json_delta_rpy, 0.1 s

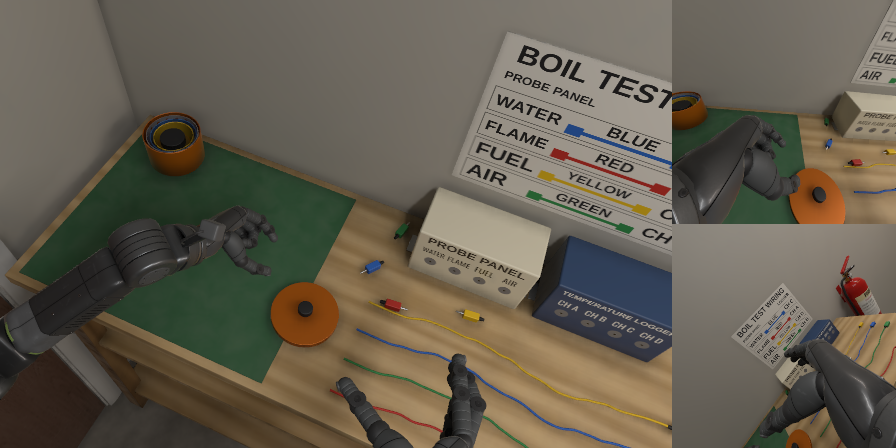R 413 59 359, 43 89 -18, 90 -44 -3, 96, tips 15 -12 123, 21 106 124, 4 106 125, -13 107 122, -28 104 102. L 461 380 124, 48 -47 -74, -70 -71 -1, 31, tips 15 -15 124, 15 -78 126, 6 -44 74, -10 -40 66, -21 -39 60. Base. Camera 218 -16 887, 40 40 -82, 78 -62 7

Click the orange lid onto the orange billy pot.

{"left": {"position": {"x": 0.8, "y": -14.5, "z": -12.5}, "rotation": {"roll": -1.0, "pitch": -0.7, "yaw": 0.0}}}
